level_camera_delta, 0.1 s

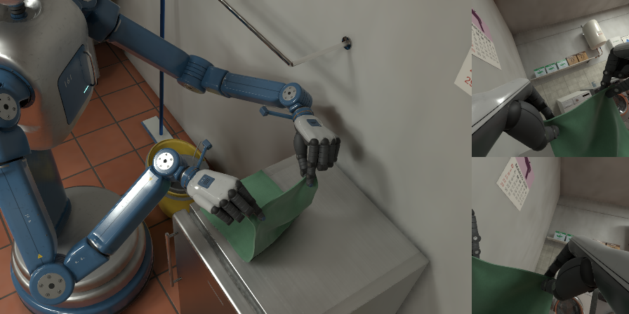R 107 1117 778, 74 58 -33, 35 -76 -55, 0, tips 22 51 178, 25 71 178, 9 64 89, -14 61 79, -32 60 72. L 264 1129 913, 3 67 -74, -36 70 62, 0, tips 19 -46 176, 25 -66 176, 9 -64 89, -14 -61 80, -32 -59 73. Camera 2176, 3 75 66, 100 -4 0

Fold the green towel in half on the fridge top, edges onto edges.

R499500501500500500500t502529489i504475489m500500500r500500499l501500500 L500499501500499500500t506476492i504523489m500500500r500500500l501500500
